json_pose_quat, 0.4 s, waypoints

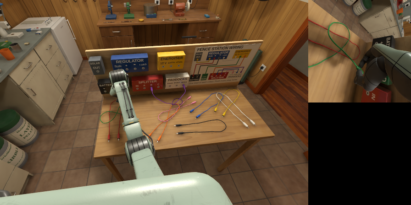R -68 714 102, 46 26 -85, -83 47 -31, 0, tips 23 42 129, 25 69 131, 8 53 79, -13 51 70. Base. Head 83 48. Camera 40 79 742, 8 66 -74, 99 -12 0
{"arm": {"position": [-0.068, 0.714, 0.102], "rotation": [0.276, -0.514, 0.812, -0.015], "gripper": 0.000, "thumb": [0.023, 0.042, 0.129], "index": [0.025, 0.069, 0.131], "middle": [0.008, 0.053, 0.079], "ring": [-0.013, 0.051, 0.070]}, "base": [0.000, 0.000, 0.000], "head": [1.452, 0.839]}

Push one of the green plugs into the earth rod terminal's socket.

{"arm": {"position": [-0.070, 0.716, 0.103], "rotation": [0.279, -0.594, 0.755, 0.016], "thumb": [0.023, 0.046, 0.128], "index": [0.025, 0.065, 0.129], "middle": [0.008, 0.053, 0.078], "ring": [-0.013, 0.051, 0.069]}}
